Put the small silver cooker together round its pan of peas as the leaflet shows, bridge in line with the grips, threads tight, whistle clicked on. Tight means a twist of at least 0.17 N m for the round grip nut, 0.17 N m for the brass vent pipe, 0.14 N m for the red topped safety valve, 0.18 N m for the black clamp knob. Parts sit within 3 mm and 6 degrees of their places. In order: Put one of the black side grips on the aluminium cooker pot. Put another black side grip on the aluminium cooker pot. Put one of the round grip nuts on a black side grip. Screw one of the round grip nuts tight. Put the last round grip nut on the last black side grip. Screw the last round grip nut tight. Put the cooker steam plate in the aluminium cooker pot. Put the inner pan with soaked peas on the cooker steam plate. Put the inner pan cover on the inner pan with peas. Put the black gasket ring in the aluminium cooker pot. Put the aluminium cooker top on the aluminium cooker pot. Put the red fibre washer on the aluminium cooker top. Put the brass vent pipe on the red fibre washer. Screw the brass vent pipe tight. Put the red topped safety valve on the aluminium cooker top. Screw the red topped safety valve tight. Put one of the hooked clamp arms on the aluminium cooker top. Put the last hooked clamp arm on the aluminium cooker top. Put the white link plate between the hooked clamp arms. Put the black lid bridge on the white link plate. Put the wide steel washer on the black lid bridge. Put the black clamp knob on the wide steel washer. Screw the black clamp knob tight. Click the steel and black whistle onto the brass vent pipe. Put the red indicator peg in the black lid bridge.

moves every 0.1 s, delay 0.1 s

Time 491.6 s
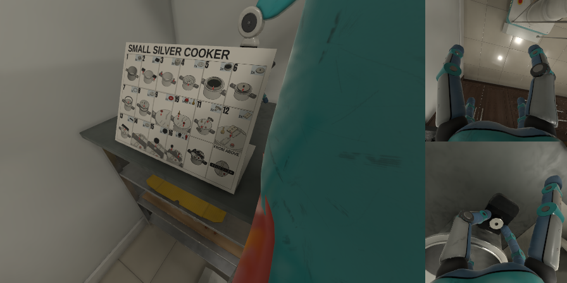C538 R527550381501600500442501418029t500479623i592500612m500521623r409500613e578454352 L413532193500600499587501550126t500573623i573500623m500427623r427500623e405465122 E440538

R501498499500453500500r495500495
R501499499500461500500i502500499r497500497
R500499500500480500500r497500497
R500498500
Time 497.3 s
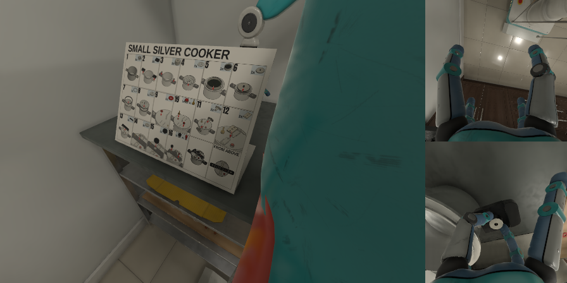C538 R528550381501600501500501400021t500485624i596500609m500519624r404500608e578454352 L413532193500600499587501550126t500573623i573500623m500427623r427500623e405465122 E440538

R500498499500523500500t500510494i495500504m500479490r505500504
R500497500500533500500t500511494i493500505r505500504
R500497500500537500500i494500505m500482491r505500504
R501497500500538500500i495500504m500483491r505500504
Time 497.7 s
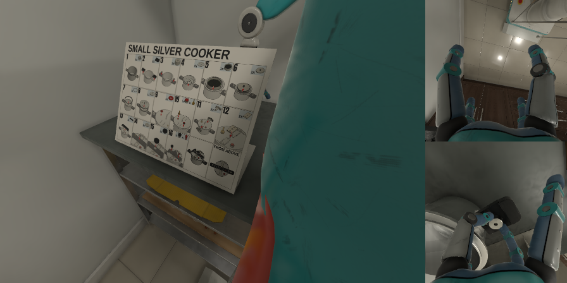C538 R527550381501600501471501404018t500485623i591500613m500516623r408500612e578454352 L413532193500600499587501550126t500573623i573500623m500427623r427500623e405465122 E440538

R500498500500538500500i494500504r506500504
R500498500500531500500
R500497500500516500500i497500502r506500504
Ri496500502r506500503
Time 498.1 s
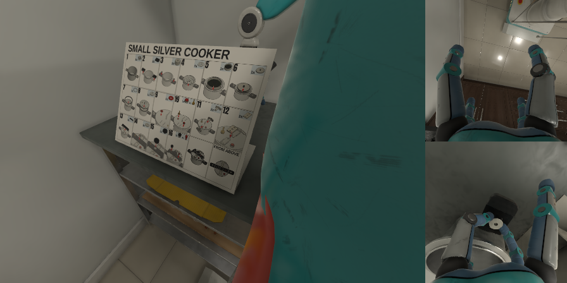C538 R527550381501600500426501432018t500485623i585500617m500516623r414500617e578454352 L414532193500600499587501550126t500573623i573500623m500427623r427500623e405465122 E440538

Ri495500503r506500503
Ri496500502
Ri496500502r504500502
hold
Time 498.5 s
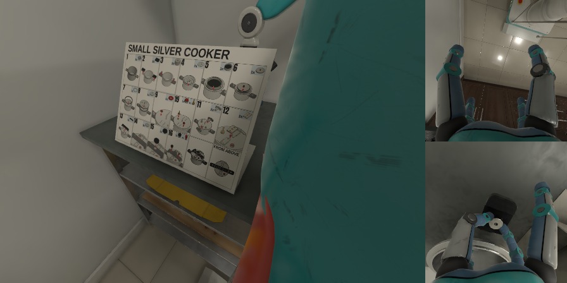C538 R527550381501600500424501435018t500485623i580500620m500516623r421500620e578454352 L413532193500600499587501550126t500573623i573500623m500427623r427500623e405465122 E440538

hold
R500497500i498500501r502500501
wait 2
Rt500506497m500490496
Rt500501500i501500500m500499500r499500500
Rt500499500m500501500
Rt500498500m500503500
Rt500497499m500504499
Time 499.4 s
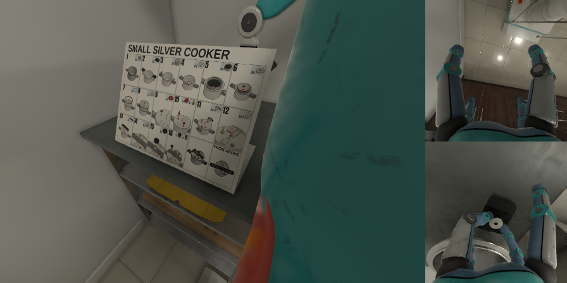C538 R527550381501600500424501435020t500484624i578500621m500517624r423500622e578454352 L413532193500600499587501550126t500573623i573500623m500427623r427500623e405465122 E440538

Rt500496499r501500500
Rt500497500i501500499m500503500r499500499
Ri507500496r491500495
R501499500500497500500i509500495m500501500r486500492
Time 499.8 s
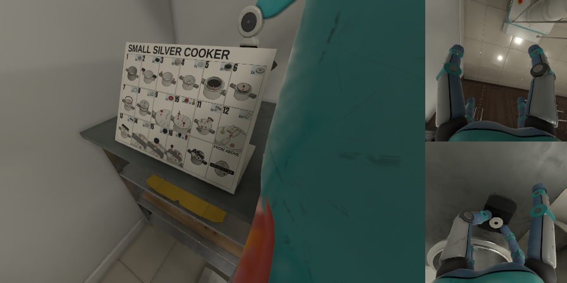C538 R527550381501600500424501435028t500480623i578500621m500520623r424500622e578454352 L413532193500600499587501550126t500573623i573500623m500427623r427500623e405465122 E440538

R501499500500490500500i510500494r485500490
R501499499500478500500i511500491r489500492
R500499499500464500500r493500494
R500498500500456501500i507500494r494500495
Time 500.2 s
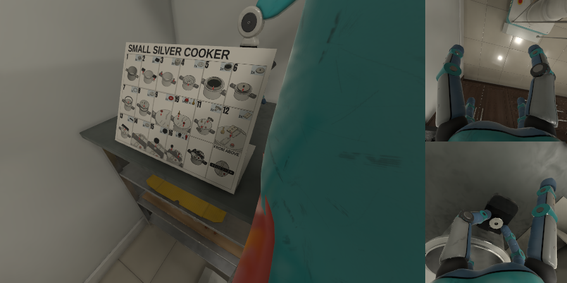C538 R527550381501600500436501423029t500479623i589500615m500521623r409500613e578454352 L413532193500600499587501550126t500573623i573500623m500427623r427500623e405465122 E440538

R500498500500453501500r497500497
R500498500501461500500r497500497
R500498500501480500500i501500499r499500499
R500499500500495500500
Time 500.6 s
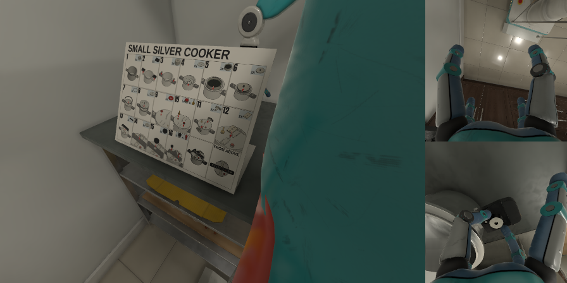C538 R527550381500600501495501400029t500479623i596500609m500521623r405500609e579454351 L413532193500600499587501550126t500573623i573500623m500427623r427500623e405465122 E440538

hold
hold
R501498499500500500500
Rt500504500m500497500
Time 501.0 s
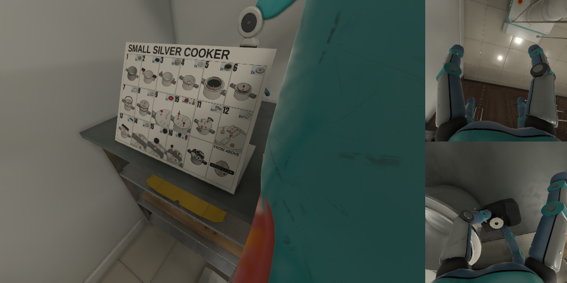C538 R527550381500600501499501400029t500479623i596500609m500521623r404500609e578454352 L413532193500600499587501550126t500573623i573500623m500427623r427500623e405465122 E440538

Rt500505500m500495500
Rt500505500m500495500
Rt500505500m500495500
Rt500500499m500495500
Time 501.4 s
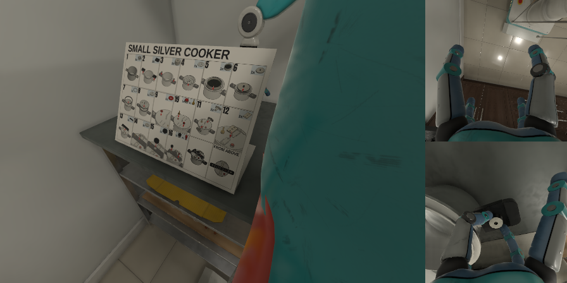C538 R527550381500600501499501400022t500483624i596500609m500518623r404500609e579454351 L413532193500600499587501550126t500573623i573500623m500427623r427500623e405465122 E440538

Rt500503499m500497499
Rt500507496i498500502m500491495r502500502
Rt500512494i496500504m500486492r505500504
Rt500513493i495500504m500484491
Ri495500504r505500504
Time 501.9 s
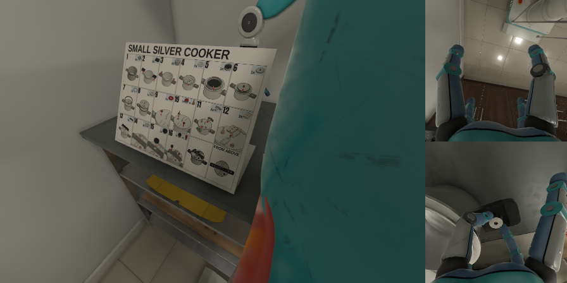C538 R527550381500600501499501400019t500484623i595500610m500515623r405500610e579454351 L413532193500600499587501550126t500573623i573500623m500427623r427500623e405465122 E440538

Ri495500504r505500504
Ri495500504r505500504
R500497499500502500500i494500504r506500504
R500498499500515500500i494500504r506500504
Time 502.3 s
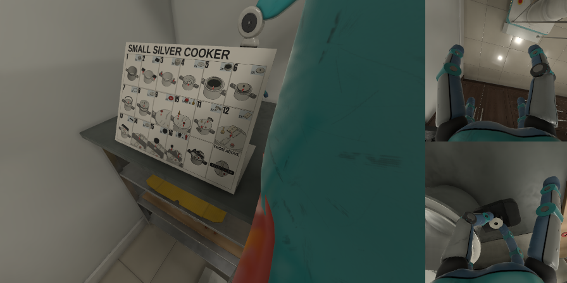C538 R527550381500600501499501400018t500484623i588500615m500515623r412500615e579454351 L413532193500600499587501550126t500573623i573500623m500427623r427500623e405465122 E440538

R500498499500529500500
R500497499500537500500i495500503r505500503
R500497499500538500500
R501497500500538500500
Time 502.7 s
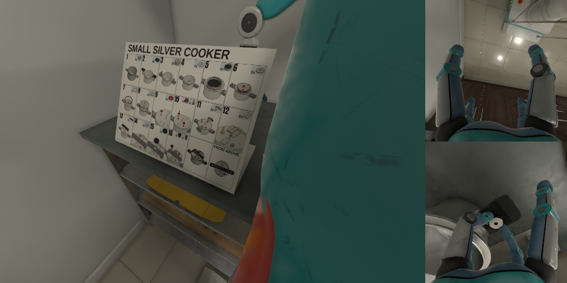C538 R527550381501600501463501407018t500484623i583500618m500515623r417500619e579454351 L413532193500600499587501550126t500573623i573500623m500427623r427500623e405465122 E440538

R501497500500537500500
R501497500500524500500
R501497500500509500500
hold
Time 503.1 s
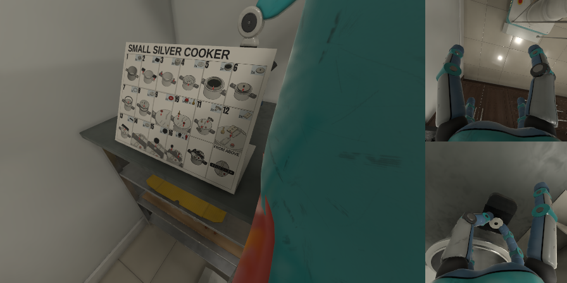C538 R527550381501600500424501435018t500485623i580500620m500515623r420500620e579454351 L413532193500600499587501550126t500573623i573500623m500427623r427500623e405465122 E440538

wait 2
Rt500508497i498500501m500489495r501500501
R501497499t500505498i499500500m500493497r501500500
Rr499500499
Ri501500499r496500498
Rr499500499
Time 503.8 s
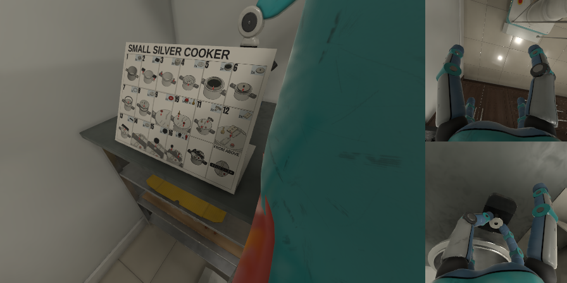C538 R527550381501600500423501436019t500484623i579500620m500516623r421500621e579454351 L413532193500600499587501550126t500573623i573500623m500427623r427500623e405465122 E440538

Rr499500499
Rt500504498m500494497r499500499
Rt500502499m500498499r498500499
Rt500499500m500501500r499500500
Rt500498500i499500500m500502500
Rt500497500m500503500
Rt500496500m500504500
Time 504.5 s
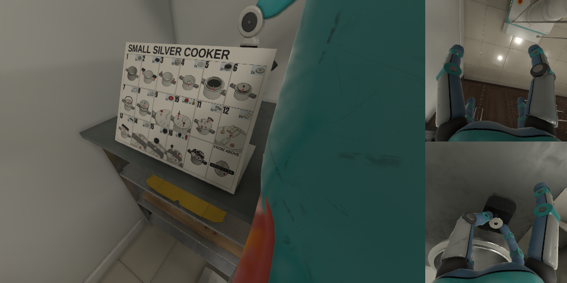C538 R527550381501600500423501436022t500483623i580500620m500518624r417500619e579454351 L413532192500600499587501550126t500573623i573500623m500427623r427500623e405465122 E440538

Ri504500498m500503500r497500498
Ri508500496r493500495
R501498500500499500500i513500492r490500493
R501499500500493500500i512500492r490500492
